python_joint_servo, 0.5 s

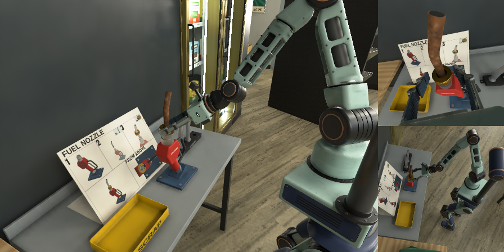R joints 24 26 55 136 16 -27 145, 518 268 288, 68 46 -57, 56 -83 -1, 73. Torso joints 380. Camera -152 719 720, 68 -56 -47, -64 -77 0
arm.servo_j([0.424, 0.457, 0.965, 2.366, 0.284, -0.477, 2.531])
arm.gripper.move(0.073)
torso.move(0.380)

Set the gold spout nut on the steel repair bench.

arm.servo_j([-0.202, 0.522, 0.762, 2.142, 1.359, -1.046, 2.321])
